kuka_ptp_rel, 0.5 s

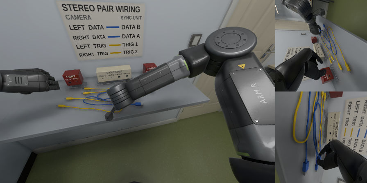R joints 121 18 -116 115 53 -91 59, 510 -111 40, 30 -68 -67, 91 41 0, 4, tips 15 34 125, 16 60 126, 7 45 64, -10 41 57, -22 41 52. L joints 86 69 -57 114 97 -57 -60, 513 235 133, 71 0 -70, -1 100 -1, 10, tips 15 -29 124, 15 -65 125, 6 -44 74, -10 -40 66, -22 -39 60. Torso joints 230. Base. Camera 128 -20 396, 73 -20 -65, -24 -97 3

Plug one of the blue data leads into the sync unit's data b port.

R: PTP_REL {A1 1.90, A2 8.32, A3 -2.33, A4 3.05, A5 -8.88, A6 17.52, A7 -11.47}
R: GRIP(0.0)
R: SET_thumb({thumb_x 0.8, thumb_y 1.0, thumb_z -0.6})
R: SET_index({index_x -0.2, index_y -0.9, index_z -0.1})
R: SET_ring({ring_x 0.4, ring_y 1.4, ring_z -0.5})
R: SET_little({little_x -0.5, little_y 1.4, little_z -1.1})
L: PTP_REL {A1 1.86, A2 0.36, A3 -2.01, A4 -0.02, A5 0.59, A6 0.61, A7 -0.08}
L: GRIP(10.8)
SET_torso({t1 -1.0})
